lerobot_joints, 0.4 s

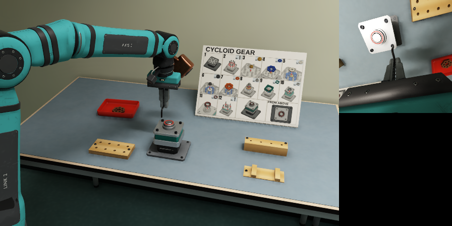R joints 33 7 99 0 74 -27, 613 -364 149, 0 0 -100, 10 99 0, 4. Camera -499 -557 749, 86 14 -49, 15 -99 -1
{"j1.pos": 33.4, "j2.pos": 7.1, "j3.pos": 98.8, "j4.pos": 0.1, "j5.pos": 73.9, "j6.pos": -27.5, "grip.pos": 4}

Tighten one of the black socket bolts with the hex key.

{"j1.pos": 33.5, "j2.pos": 7.2, "j3.pos": 99.2, "j4.pos": 0.1, "j5.pos": 73.5, "j6.pos": -27.5, "grip.pos": 0}
